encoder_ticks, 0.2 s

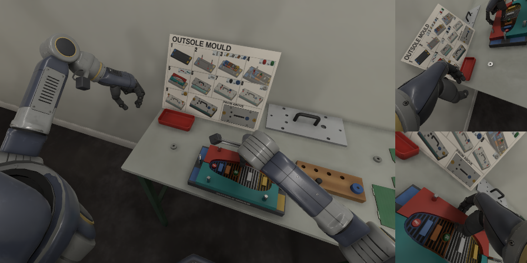R joints 15 46 -73 96 13 -91 62, 486 3 46, -2 0 -100, 100 1 -2, 30, tips 14 24 124, 23 69 125, 6 69 126, -10 43 56, -22 42 51. L joints 71 64 -54 79 83 -92 -47, 486 402 163, 0 0 -100, -71 71 0, 24, tips 15 -27 125, 23 -66 125, 7 -66 125, -10 -40 66, -21 -39 59. Torso joints 570. Base. Camera 106 28 607, 60 22 -77, 34 -94 0
2216,2569,1218,3142,2192,1018,2755,30,14,24,124,23,69,125,6,69,126,-10,43,56,-22,42,51,2858,2776,1437,2950,2996,1001,1515,24,15,-27,125,23,-66,125,7,-66,125,-10,-40,66,-21,-39,59,570,0,0,2048

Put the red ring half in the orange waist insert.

2217,2565,1214,3142,2187,1021,2757,15,15,34,122,23,64,124,6,64,124,-11,43,56,-22,42,51,2858,2777,1437,2950,2996,1001,1516,24,15,-27,125,23,-66,125,7,-66,125,-10,-40,66,-22,-39,59,570,0,0,2048
